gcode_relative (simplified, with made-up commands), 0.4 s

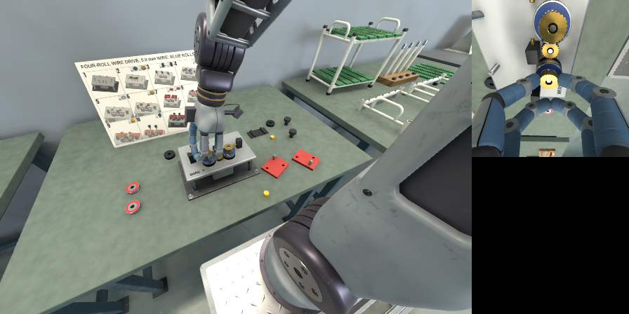R 625 120 128, -3 28 -96, -100 -10 0, 20, tips 19 -19 147, 18 17 146, -18 6 143, -18 -6 143. Base. Head -24 48. Camera 316 158 443, 61 -27 -74, -41 -91 0

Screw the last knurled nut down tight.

G91 G1 X0.0 Y0.0 Z0.0 A0.0 B0.0 C0.5 S22.8
M100 (thumb) -0.1 -12.8 4.2
M100 (index) 0.0 15.0 5.3
M100 (middle) 0.0 4.0 1.7
M100 (ring) 0.0 -4.4 1.6
